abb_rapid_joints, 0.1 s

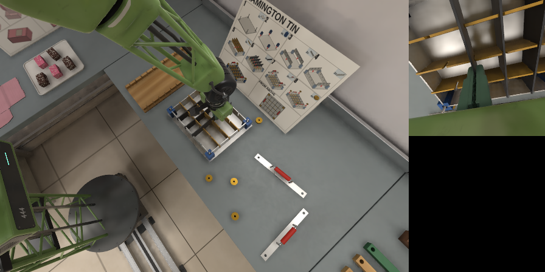R joints 8 52 102 0 26 -14, 870 -118 895, 0 0 -100, -11 99 0, 2. Torso joints 755. Base. Camera 707 -361 1556, 12 30 -95, 83 -56 -7
MoveAbsJ [8.3,51.7,101.7,-0.1,26.4,-14.4], vmax, fine, tool0;
g_MoveTo 2.1;
Set_torso [755.0];
Set_base [0.0,0.0,0.0];

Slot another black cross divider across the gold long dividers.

g_MoveTo 0.0;
Set_base [0.0,-0.1,0.0];
